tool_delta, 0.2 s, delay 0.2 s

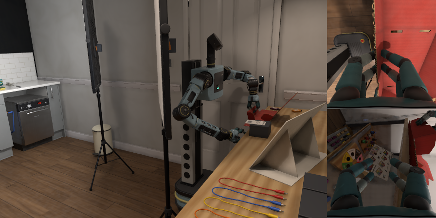R 522 644 1637, 78 31 54, 25 -95 18, 35, tips 19 -26 131, 19 26 131, -19 25 131, -19 -26 131. L 692 536 1894, 7 100 -5, 81 -9 -59, 0, tips 18 4 130, 19 -8 131, -19 -8 130, -19 4 129. Base. Camera 1392, -1 25 97, 100 4 0

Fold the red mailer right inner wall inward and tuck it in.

R504506524500500500499i500500500m500500500r500500500 L500508500522500500500t500474482i500537472m500536472r500467474 B500500500
